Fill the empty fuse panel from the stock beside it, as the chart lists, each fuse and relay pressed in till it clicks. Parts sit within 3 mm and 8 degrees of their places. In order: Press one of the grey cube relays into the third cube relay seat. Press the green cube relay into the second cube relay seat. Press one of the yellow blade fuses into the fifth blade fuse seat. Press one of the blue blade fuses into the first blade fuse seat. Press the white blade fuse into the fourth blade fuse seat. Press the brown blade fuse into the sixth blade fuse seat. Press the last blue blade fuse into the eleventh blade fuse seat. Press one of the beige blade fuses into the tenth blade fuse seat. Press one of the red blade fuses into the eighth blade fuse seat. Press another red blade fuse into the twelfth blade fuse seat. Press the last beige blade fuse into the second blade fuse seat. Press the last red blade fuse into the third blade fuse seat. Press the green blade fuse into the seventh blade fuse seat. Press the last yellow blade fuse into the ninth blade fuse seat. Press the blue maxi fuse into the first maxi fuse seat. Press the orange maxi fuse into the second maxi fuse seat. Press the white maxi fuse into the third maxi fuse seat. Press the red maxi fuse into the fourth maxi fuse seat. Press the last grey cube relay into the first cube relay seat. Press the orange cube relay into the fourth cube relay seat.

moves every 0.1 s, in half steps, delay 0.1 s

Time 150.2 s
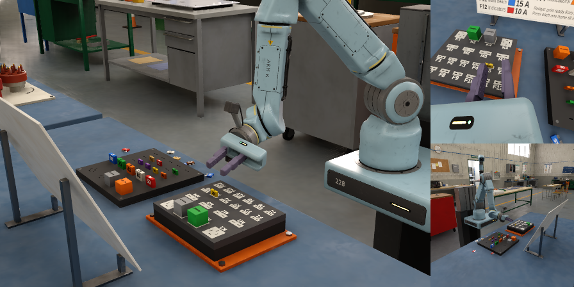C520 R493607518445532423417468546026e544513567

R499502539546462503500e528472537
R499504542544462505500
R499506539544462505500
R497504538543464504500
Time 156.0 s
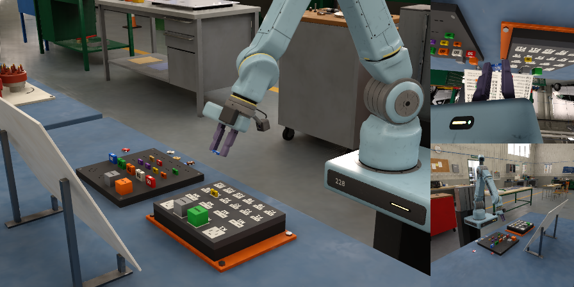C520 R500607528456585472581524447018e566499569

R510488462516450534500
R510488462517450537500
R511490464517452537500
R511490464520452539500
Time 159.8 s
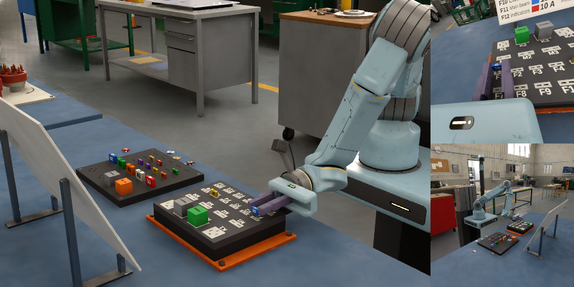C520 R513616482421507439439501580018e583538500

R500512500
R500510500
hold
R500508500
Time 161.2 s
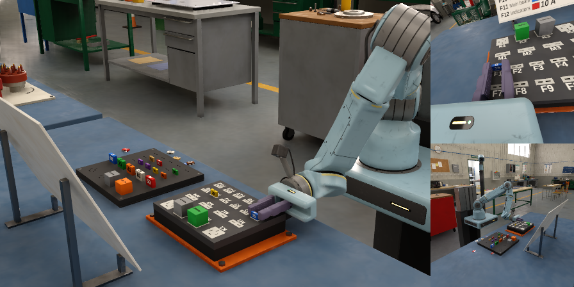C520 R513618482421507439439501579018e583540498

hold
R500498500
hold
hold
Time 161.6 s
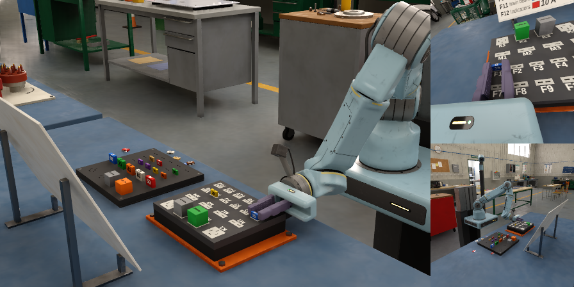C520 R513618482421508439439500579018e583539499

R500498500500500500510
R500498500500500500508
hold
hold
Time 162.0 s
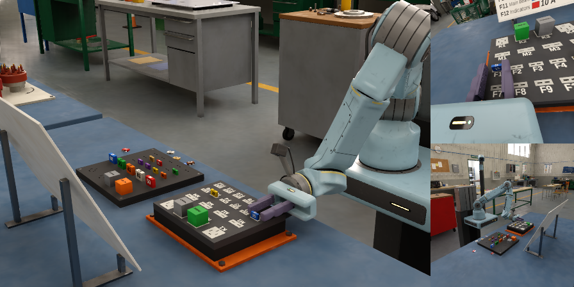C520 R513617482421508439439500579026e583539499

R500494500
R500482500
R495470511503500499500
R489464529510500495500
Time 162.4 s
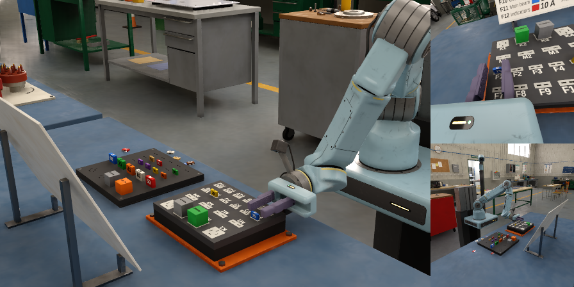C520 R513614483421508439439500579026e584535501

R476466553519500489500
R465472577529498485500
R459484595535498482500e472432577
R460492596536498480500e473442573
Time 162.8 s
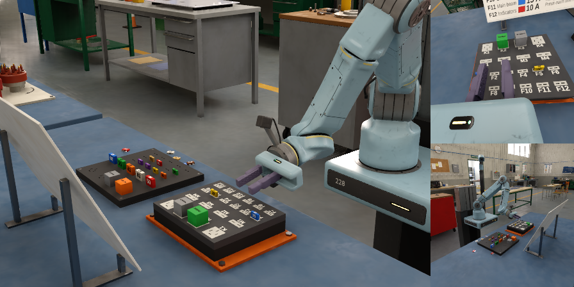C520 R506608498423528442438490578026e580521514

R461496591536496480500
R460498588535494479500
R461502587532492480500
R463504588532492480500
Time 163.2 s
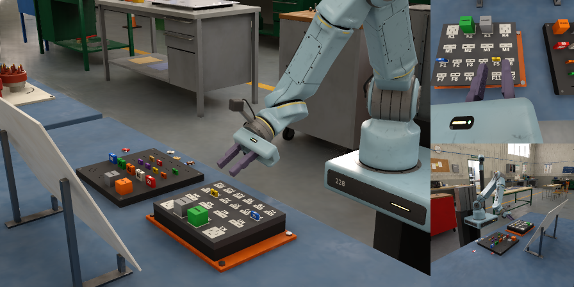C520 R496608520433555451432479570026e574513527

R465504584532492480500
R466506583532492480500
R466508580529492481500
R467510574526490481500
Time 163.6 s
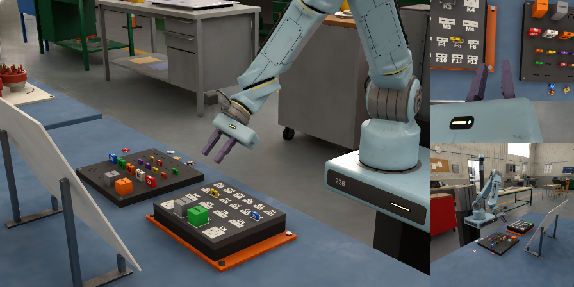C520 R488609538444573461424474560026e567510537

R468510577526490481500
R467510581527490479500
R462514590529486476500e449528510
R456516602533484471500e432544502
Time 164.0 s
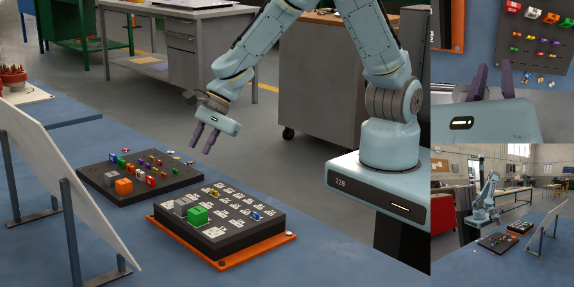C520 R480611553457586472417474549026e558513541

R453522615535482468500e419560501
R452524616533482467500
R452528612533482467500
R454532609530482467500
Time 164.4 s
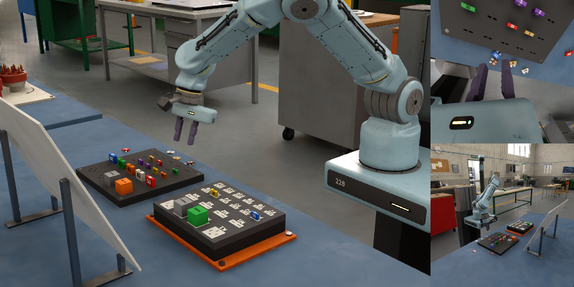C520 R468617581485599494405487529026e539528543

R461536594524484473500
R469536575518488479500
R480532546512492484500
R489528524508496491500
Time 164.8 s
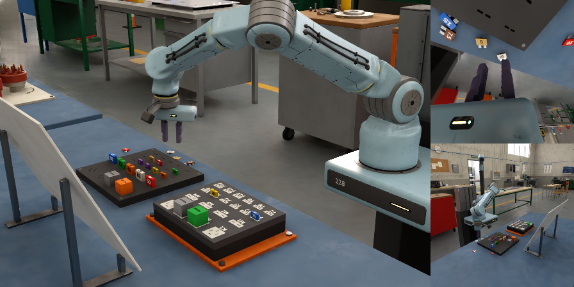C520 R462623594499600505402498520026e525542549

R494520510
hold
R500502500
hold
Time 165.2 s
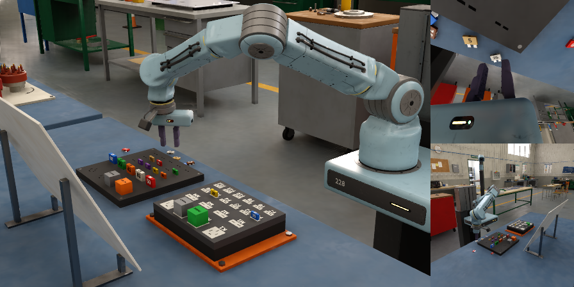C520 R461626596500600507402499520026e523544550

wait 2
R499504497498498499500
R498508496
R498510496
R499510497
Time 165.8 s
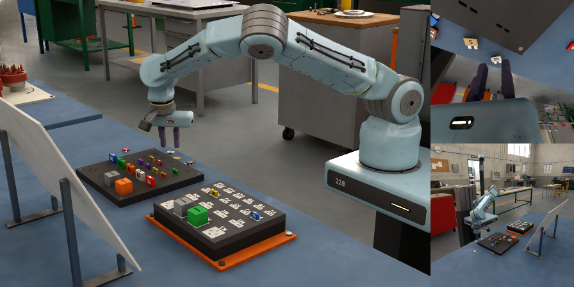C520 R461627595501600506402500519026e523545550

R500516500
R500522500498500499500
R503518499
R503510499
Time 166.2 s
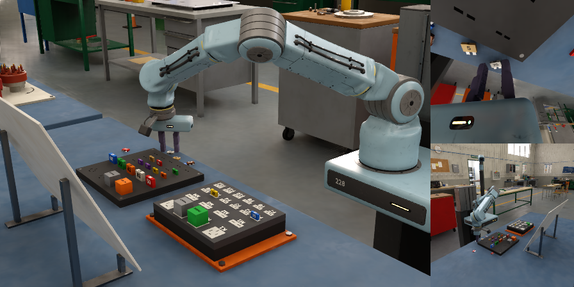C520 R461631595501600506402500519026e522547550

hold
hold
hold
R500500500500500500474
hold
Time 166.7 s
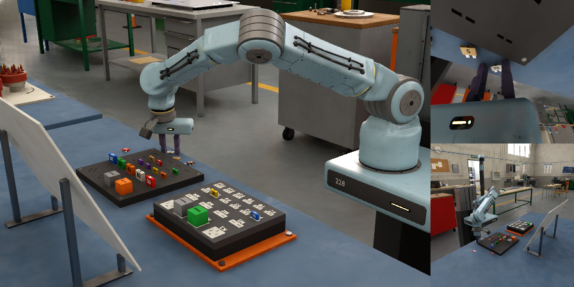C520 R461632595501600506402500519026e522547550

hold
hold
hold
hold
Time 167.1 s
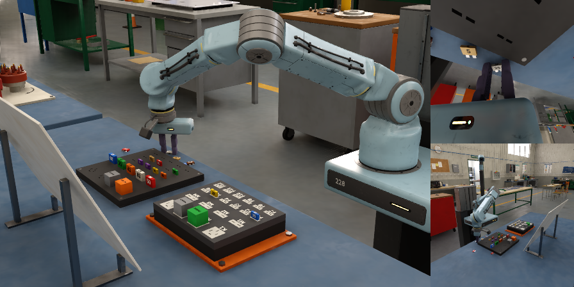C520 R461631595501600506402500519018e522547550

R500496500
R500490500
R504476490496502502500
R509458475490504508500
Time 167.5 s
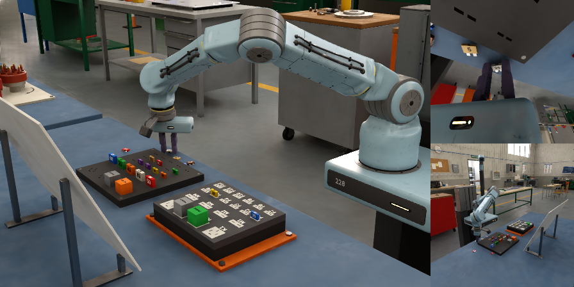C520 R461629594501600505402500519018e523545550

R521448445479508515500e543436489
R534448413464514522500e561418489
R541452391454520528500e574408495
R544458383450520530500
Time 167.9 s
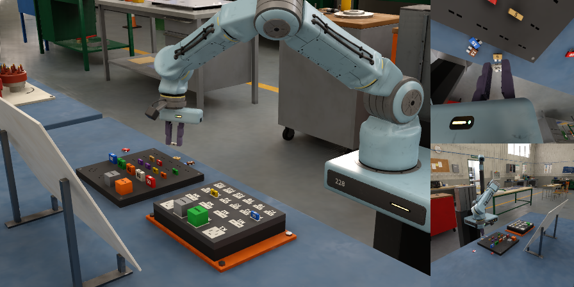C520 R468618577484597481405491531018e536528548

R542466382453520529500
R543470380453520529500
R540474393456518529500
R535480404459516526500e542466505
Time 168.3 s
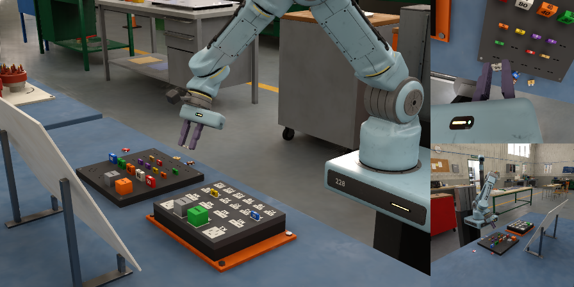C520 R479610550458577452415485550018e550513551

R530486415464514522500e528482494
R528490423468512520500e519492489
R527490427468512520500
R526492429471512519500
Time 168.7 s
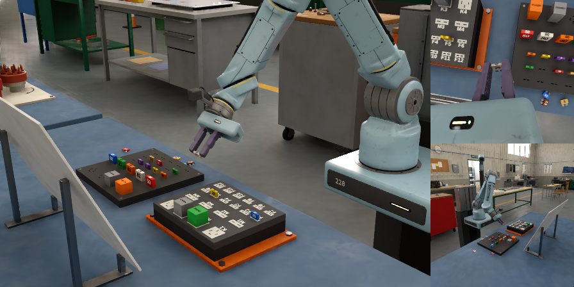C520 R485608535445559441421487561018e556511549

R525494428471514519500
R525496428471512519500
R525498431471512519500
R526498429469512518500
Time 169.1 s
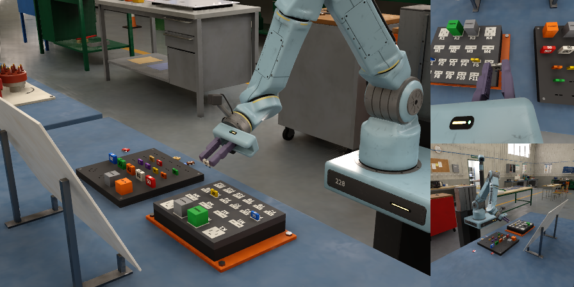C520 R491607520432537436429491570018e556514542

R525502431471512519500
R524508437474512519500
R520514442476512515500
R517516454481508511500
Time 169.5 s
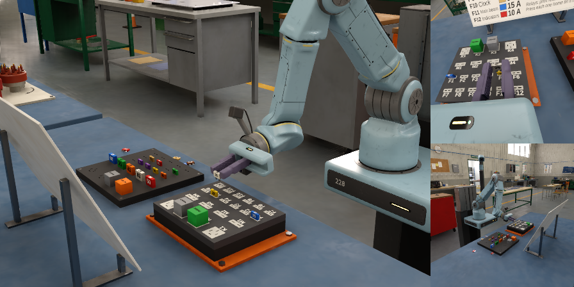C520 R496609506423516438437498577018e553522532

R512520467486506510500
R507520481491504506500
R504516490
R501508498
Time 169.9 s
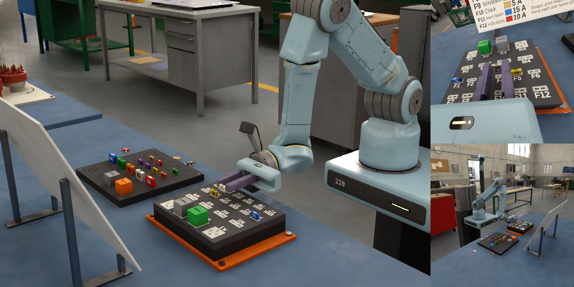C520 R498613501421508439439501579018e550528527

hold
hold
R500500500
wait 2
R500504500499500502500
R500506500
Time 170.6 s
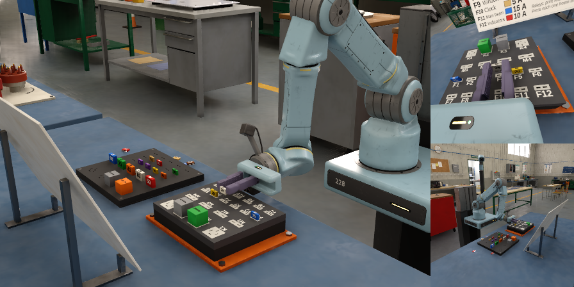C520 R499614501421507439439500579018e549529527

R500508500
R500510500
R500510500
R500508500
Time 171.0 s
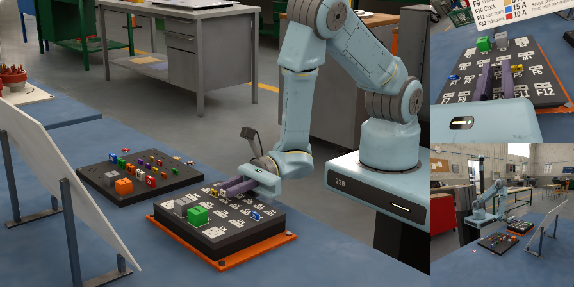C520 R498616501421507439439501579018e548531526

R501510498
R500512500
R500510500
hold
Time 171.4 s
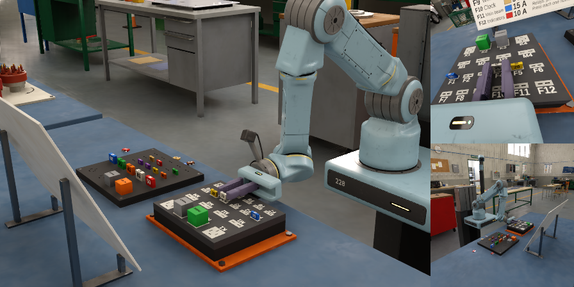C520 R499616501421505439439501579018e547533526

hold
R498512499
R498514499
R498516499
R498516499
